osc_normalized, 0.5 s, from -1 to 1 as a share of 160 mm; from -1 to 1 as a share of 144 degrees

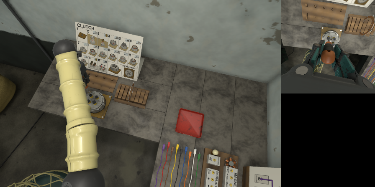R 806 -138 274, -3 1 -100, -1 -100 -1, 31. Base. Camera 543 -581 1071, 37 17 -91, 41 -91 0

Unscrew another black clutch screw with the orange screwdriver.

[-0.004, 0.003, 0.008, -0.001, 0.000, -0.401, 0.99, 0.000, 0.000, 0.000]
